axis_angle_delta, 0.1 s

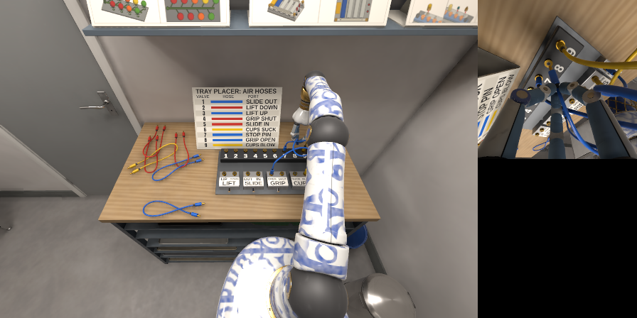R 637 -112 134, -19 4 -98, -98 -7 18, 6, tips 0 -11 147, 10 6 148, -10 4 148. Base. Head 0 50. Camera 17 151 734, 64 0 -77, 0 -100 0

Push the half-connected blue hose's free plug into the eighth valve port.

position: -0.4 0.3 -0.8; gripper: 0.0; thumb: 0.0 0.6 0.0; index: -0.4 -0.2 -0.1; middle: 0.3 0.0 -0.1
base: 0.0 0.0 0.0
